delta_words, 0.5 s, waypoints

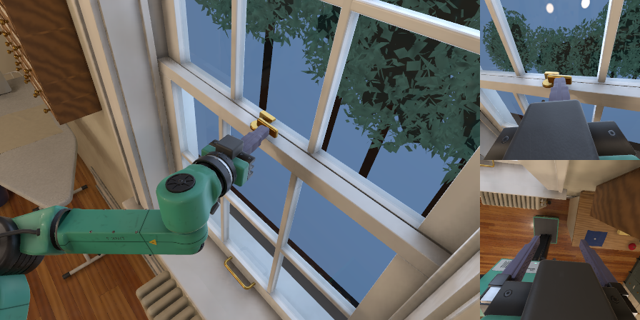R 164 439 -71, 0 100 0, 64 0 -76, 80. L 53 372 466, 53 12 84, 84 0 -54, 0. Camera 1832, 2 69 72, 100 -3 0

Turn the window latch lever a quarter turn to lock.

R left 1 near 1 tipaway 0 L left 42 up 11 near 65 tipaway 0 open 74
